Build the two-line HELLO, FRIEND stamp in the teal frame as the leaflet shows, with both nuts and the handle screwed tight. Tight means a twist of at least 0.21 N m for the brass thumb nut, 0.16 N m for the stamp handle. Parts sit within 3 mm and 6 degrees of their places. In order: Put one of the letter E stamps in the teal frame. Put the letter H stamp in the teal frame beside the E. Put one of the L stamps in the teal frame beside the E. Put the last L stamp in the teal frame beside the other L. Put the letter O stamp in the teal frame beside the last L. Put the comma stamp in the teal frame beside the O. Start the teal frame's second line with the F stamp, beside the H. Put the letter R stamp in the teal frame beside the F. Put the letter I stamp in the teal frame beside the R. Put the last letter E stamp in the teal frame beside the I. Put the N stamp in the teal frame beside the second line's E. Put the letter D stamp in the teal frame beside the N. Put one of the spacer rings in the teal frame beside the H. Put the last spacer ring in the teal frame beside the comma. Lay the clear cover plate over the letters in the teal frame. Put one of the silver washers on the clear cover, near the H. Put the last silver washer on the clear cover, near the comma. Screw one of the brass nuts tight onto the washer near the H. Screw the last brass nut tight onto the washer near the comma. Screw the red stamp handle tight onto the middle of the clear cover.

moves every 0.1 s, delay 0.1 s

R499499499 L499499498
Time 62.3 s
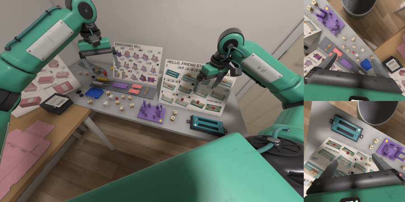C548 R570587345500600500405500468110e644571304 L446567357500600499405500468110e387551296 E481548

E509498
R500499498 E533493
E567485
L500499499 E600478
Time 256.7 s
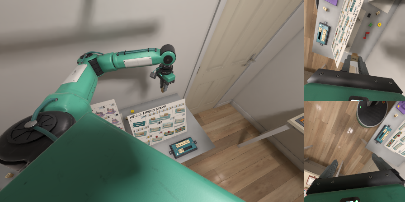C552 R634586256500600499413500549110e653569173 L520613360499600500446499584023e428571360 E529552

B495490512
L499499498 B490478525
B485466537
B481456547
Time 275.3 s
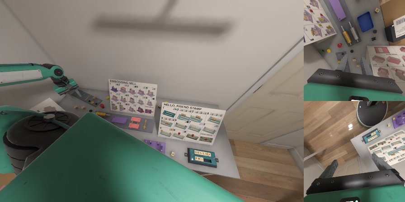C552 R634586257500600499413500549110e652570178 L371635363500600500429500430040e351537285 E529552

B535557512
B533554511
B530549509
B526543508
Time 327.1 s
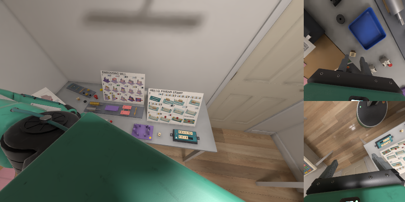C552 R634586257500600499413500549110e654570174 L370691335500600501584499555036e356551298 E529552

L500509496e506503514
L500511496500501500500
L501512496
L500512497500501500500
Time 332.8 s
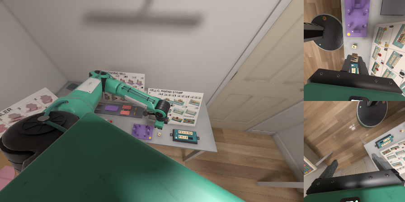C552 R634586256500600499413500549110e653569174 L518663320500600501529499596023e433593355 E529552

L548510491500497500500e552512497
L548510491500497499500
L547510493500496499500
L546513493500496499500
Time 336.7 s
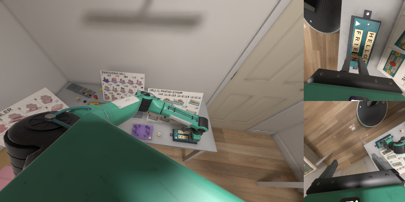C552 R633586256500600499413500549110e652569174 L575693312500600500515500599023e488613336 E529552

L499500499
hold
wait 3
L499500500
L499501500499499500500
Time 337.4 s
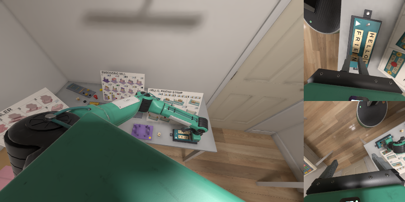C552 R633586256500600499413500549110e652569174 L575694312500600500515500599023e488613335 E529552

L499501499
hold
L498500500
L498501500
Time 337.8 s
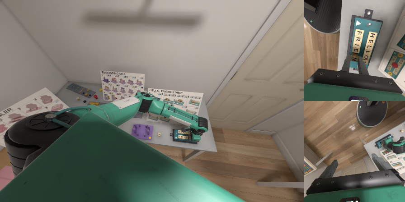C552 R633586256500600499413500549110e652569174 L575695312500600499515501599023e488613335 E529552

L498501500
L497501499
hold
hold
L498501499500500500500
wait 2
L498501500
hold
L498501501
hold
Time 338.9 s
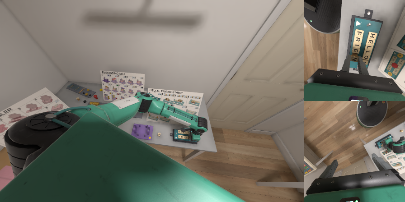C552 R633586257500600499413500549110e652569174 L575695312500600499515501599023e488614335 E529552

L498501502
L499500501
hold
hold
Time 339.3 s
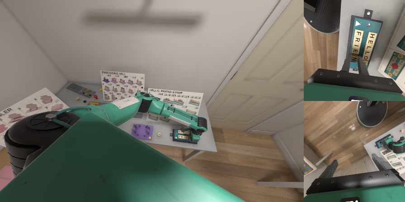C552 R633586257500600499413500549110e652569174 L574695312500600499515501599023e487614335 E529552

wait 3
L499500501
L500501501
L500502501
L500503500
L498504501
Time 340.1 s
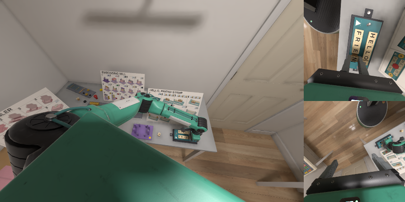C552 R634586257500600499413500549110e652569174 L575696312500600499515501599023e488614335 E529552

L496505501
L495504501
L496503501
L497503501
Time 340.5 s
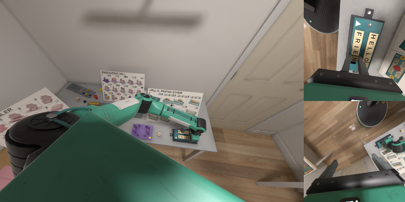C552 R633586257500600499413500549110e652570174 L574698312500600499515501599023e487615334 E529552

L498503501
hold
L499500501
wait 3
L499499501501500500515
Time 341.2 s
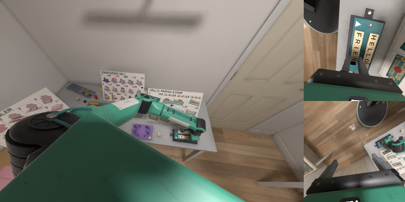C552 R634586257500600499413500549110e652570174 L574699313500600499515501599023e487615334 E529552

L499499501501500500505
hold
hold
hold
hold
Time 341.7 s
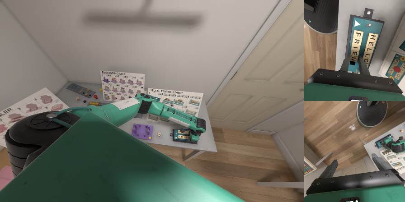C552 R633586256500600499413500549110e652569174 L574699313500600500515501599028e487615334 E529552

L499500499500500499491
hold
L499500501500500500500
hold
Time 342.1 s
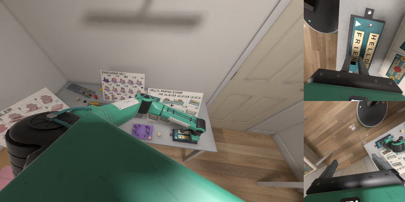C552 R634586257500600499413500549110e653569174 L574699313500600499515501599023e487615334 E529552

L499500501500500500495
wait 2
L498500501
L498500500
L497500500
L496500500
hold
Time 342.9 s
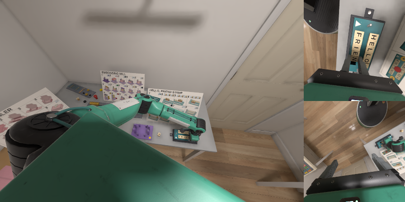C552 R633586257500600499413500549110e652569174 L574699312500600499515501599023e487615334 E529552

hold
hold
L498500500500500500514
L498500500500500500506
hold
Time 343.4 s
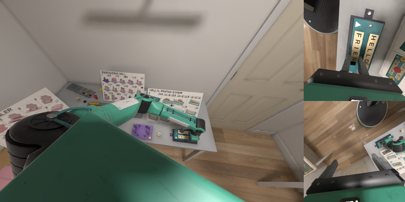C552 R633586257500600499413500549110e652569174 L573699313500600499515501599024e486615334 E529552

hold
L499499499
hold
hold
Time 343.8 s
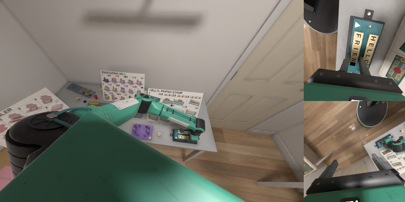C552 R633586256500600499413500549110e652569174 L573699312500600499515501599029e486615334 E529552

hold
hold
L498491499e502493504
L498481500501500500500
L497470501
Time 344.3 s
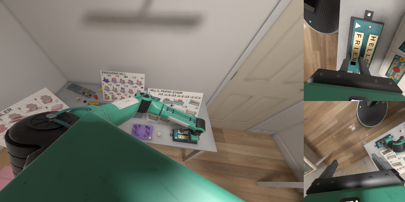C552 R633586257500600499413500549110e652570174 L573697312500600499515501599029e486615335 E529552

L493465501501501500500
L479468504
L465474508500502500511
L455477511500502500500
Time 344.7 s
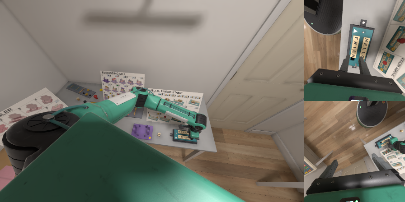C552 R633587257500600499413500549110e652569174 L567684314500600501516499599029e482609341 E529552

L452476512500502500500e459484522
L453476510500502501500
L454478508500503501500
L452480507
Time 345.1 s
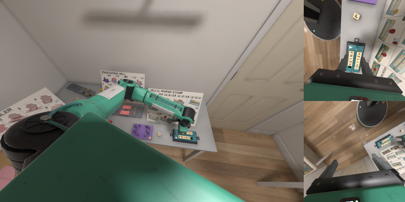C552 R634586256500600499413500549110e653569173 L549674318500600501519499598040e465603350 E529552

L450481506499503500500
L451482506
L452483506500503501500
L453485506500503501500e456482503
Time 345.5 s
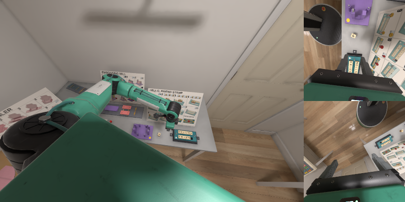C552 R634586256500600499413500549110e653569173 L526665322501600501523499597040e440595355 E529552

L452488507500503501500e453481500
L449490508500502500500e449481496
L448491507500502500500
L447491507500503500500
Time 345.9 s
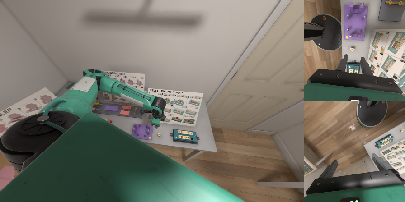C552 R634586256500600499413500549110e653569173 L508661325501600501526499596040e424589354 E529552

L447492507500503501500
L447494505500503501500
L448496504500503500500
L448495503500503500500
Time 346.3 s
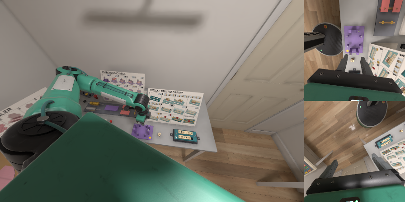C552 R634586256500600499413500549110e653569174 L486658328500600501531499595040e401581347 E529552

L448495502
L449495501500502500500
L449495501500503500500
L448496503500503501500
